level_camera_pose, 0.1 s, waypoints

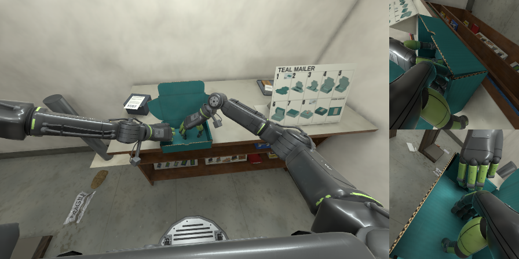R -12 516 408, -1 100 0, -99 -1 -11, 51, tips 16 16 123, 21 82 125, 4 82 125, -13 83 122, -28 85 109. L -147 498 393, -18 77 61, -98 -14 -11, 45, tips 13 -5 124, 27 -66 124, 4 -64 123, -13 -68 122, -18 -35 87. Base. Head -4 49. Camera 1352, 0 75 66, 100 0 0
R497629352499600500401499489051t500500500i500500500m500500500r500500500l500500500 L463624348482577561402486489045t500500500i500500500m500500500r500500500l500500500 B500500500 E500500

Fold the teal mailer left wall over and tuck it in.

R498631352500600500401500489054t500496501 L463625348482577561402487488045t501499501i500504500m499499500l499500500 E497499
